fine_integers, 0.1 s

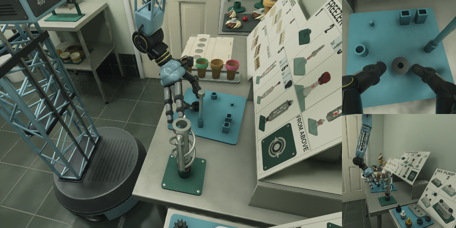R 621 -64 53, 57 -24 -79, -40 -92 -1, 48, tips 0 -37 176, 30 125 157, 0 34 178, -30 125 157. Camera 655 -671 588, -15 69 -71, 99 13 -8
62064,-6419,5263,27953,-5820,9655,4792,0,-3694,17573,3034,12472,15675,0,3429,17765,-3034,12459,15709

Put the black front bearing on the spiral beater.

62878,-6771,4138,27963,-5812,9652,4749,0,-3704,17567,3034,12464,15717,0,3432,17759,-3034,12423,15743
